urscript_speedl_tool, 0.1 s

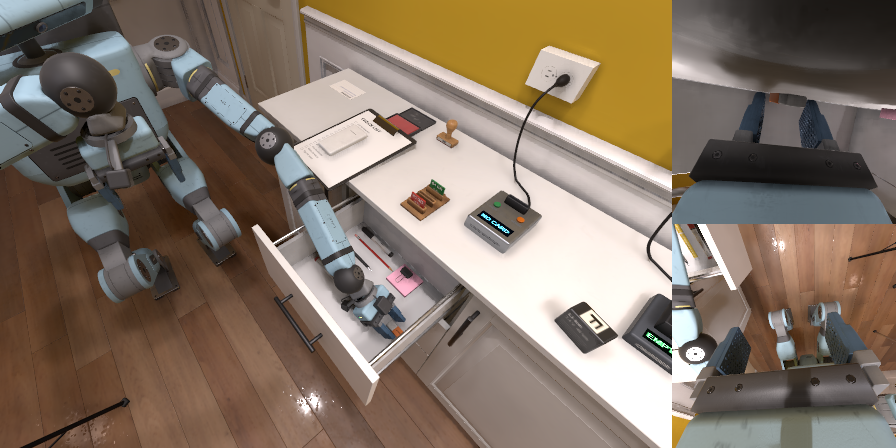R -331 369 389, 0 100 0, -79 0 -61, 94. L 132 795 300, 65 60 -48, 59 0 80, 44. Camera 818, -1 78 63, 100 2 0

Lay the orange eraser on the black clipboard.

speedl(in_tool([0.000, -0.001, 0.000, 0.00, 0.00, 0.00]), a=5) # right
rq_move(0) # right
speedl(in_tool([-0.004, 0.003, 0.004, 0.10, -0.02, 0.11]), a=5) # left
rq_move(136) # left
